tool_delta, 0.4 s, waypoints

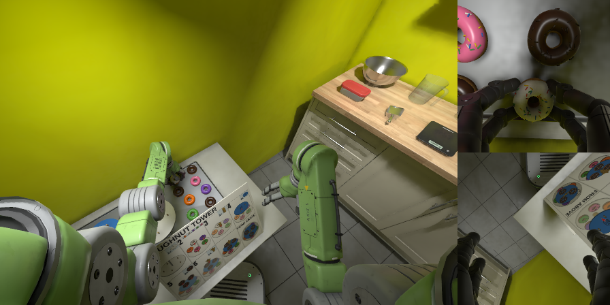R 198 600 227, 0 100 0, -100 0 8, 126, tips 18 -74 147, 18 74 147, -18 74 147, -18 -74 147. L -284 857 437, 1 100 0, -79 0 -61, 28, tips 19 20 145, 18 -24 146, -18 -22 145, -18 24 146. Base. Camera 881, 0 81 58, 100 0 0

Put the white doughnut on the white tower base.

R500499500500500500500 L500500465499499501485t500499500i500509498m500504499r500489497 B500500500
